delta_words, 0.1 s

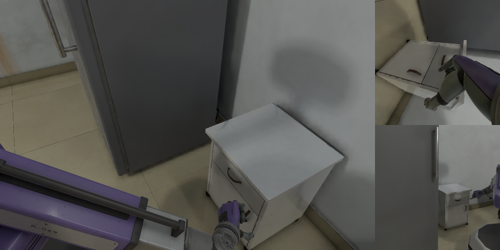R 169 730 365, 72 65 25, -32 0 95, 51, tips 15 -1 122, 15 94 121, 6 36 86, -9 31 78, -18 32 70. Camera 798, 0 67 74, 100 0 0

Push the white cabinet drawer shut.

done
